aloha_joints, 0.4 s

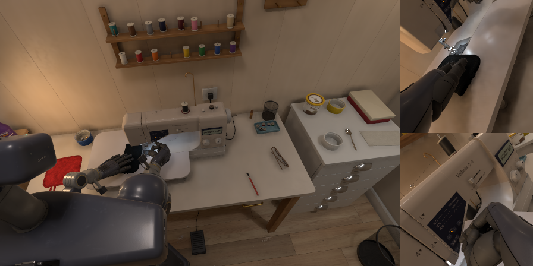R joints 34 -24 -38 116 -58 -24 125, 487 -181 913, 90 35 -24, 36 -93 0, 0, tips 21 44 80, 17 48 125, 6 43 75, -10 40 66, -23 39 60. L joints 41 -9 -57 112 12 -64 -30, 410 22 794, 17 -8 -98, -74 64 -18, 30, tips 56 -104 74, 27 -144 97, 4 -154 101, -18 -145 97, -39 -123 85. Torso joints 544. Base. Camera -173 -343 1749, 64 -5 -77, -12 -99 -4
[0.711, -0.154, -0.994, 1.959, 0.207, -1.113, -0.518, 0.31, 0.056, -0.104, 0.074, 0.027, -0.144, 0.097, 0.004, -0.154, 0.101, -0.018, -0.145, 0.097, -0.039, -0.123, 0.085, 0.593, -0.424, -0.661, 2.026, -1.008, -0.415, 2.180, 0.00, 0.021, 0.044, 0.080, 0.017, 0.048, 0.125, 0.006, 0.043, 0.075, -0.010, 0.040, 0.066, -0.023, 0.039, 0.060, 0.544, 0.000, 0.000, 0.000]

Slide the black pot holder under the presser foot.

[0.680, -0.129, -1.091, 1.942, 0.068, -1.095, -0.318, 0.27, 0.056, -0.104, 0.074, 0.027, -0.142, 0.098, 0.006, -0.147, 0.108, -0.018, -0.144, 0.098, -0.039, -0.123, 0.085, 0.592, -0.423, -0.661, 2.027, -1.006, -0.417, 2.179, 0.00, 0.021, 0.044, 0.080, 0.017, 0.048, 0.124, 0.006, 0.043, 0.075, -0.010, 0.040, 0.066, -0.023, 0.039, 0.060, 0.544, 0.000, 0.000, 0.000]
